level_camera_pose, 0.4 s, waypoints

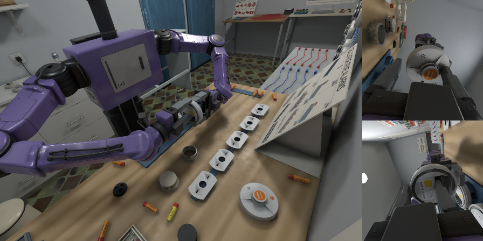R -17 321 464, 65 0 76, -1 100 1, 53. L 4 358 490, -65 -13 -75, 9 -99 10, 89. Base. Camera 485, -8 62 78, 99 13 0
R496580366565500576499600501053 L501590372435487425509401510089 B500500500

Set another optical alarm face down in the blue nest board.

R496580366565500576499600501043 L503590374436487425509401510090
